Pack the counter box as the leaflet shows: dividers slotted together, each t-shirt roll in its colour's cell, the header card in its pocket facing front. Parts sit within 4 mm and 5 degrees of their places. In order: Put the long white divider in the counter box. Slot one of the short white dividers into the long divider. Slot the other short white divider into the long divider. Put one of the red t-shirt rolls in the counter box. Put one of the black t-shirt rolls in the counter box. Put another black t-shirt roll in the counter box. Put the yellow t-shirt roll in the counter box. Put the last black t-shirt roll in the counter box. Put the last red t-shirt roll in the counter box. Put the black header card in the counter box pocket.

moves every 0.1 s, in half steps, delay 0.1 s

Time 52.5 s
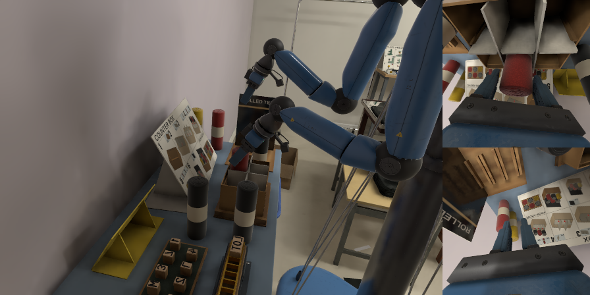C526 R529585543463592512469500405022e617569512 L521612469453585524455500411069e606570399

L500486500
L500474500
L499458498
L501448502500502500517
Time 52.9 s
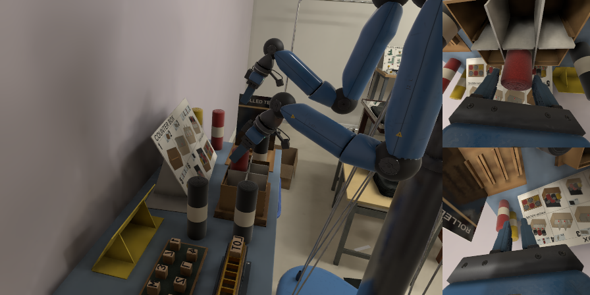C526 R529585543463592512469500405022e617569512 L521608469453585524455500411069e606570399

L502444508500504500500
L510452518500510500500
L517468535499518498500
L525482549500524500500
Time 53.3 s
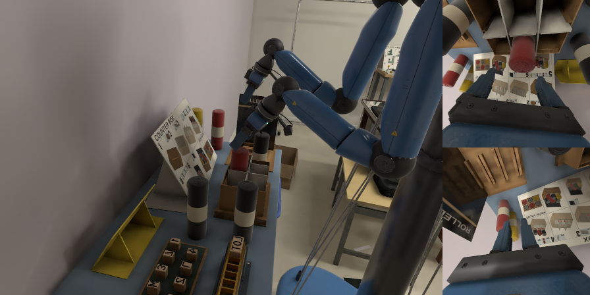C526 R529585543463592512469500405022e617569512 L523597471454585527449500414086e604571401

L531492560500530500500
L534502563500532500500
L534506563500534500500
L535508558500534500500
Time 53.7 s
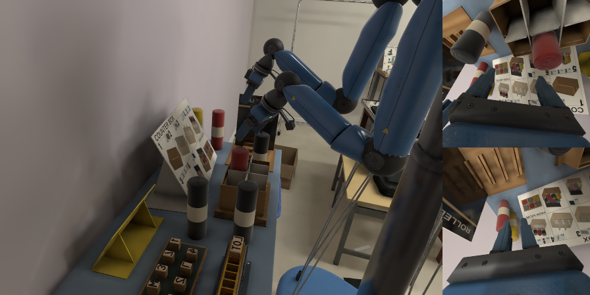C526 R529585543463592512469500405022e617569512 L530596484461585536432500427086e601571404

L536508556502534499500
L536510556502534499500
L536512556500532500500
L534512556500530500500
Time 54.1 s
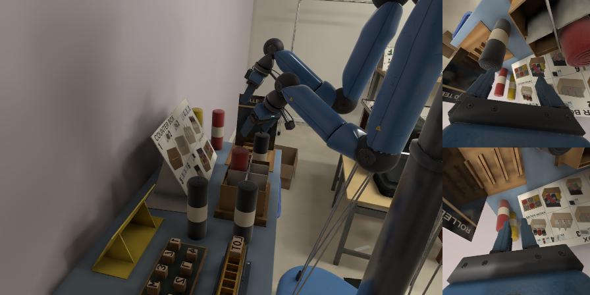C526 R529585543463592512469500405022e617569512 L537598497472585545415500447086e599570407

L531508553499526498500
L527506546499522498500
L522504539502518499500
L518504530502512499500
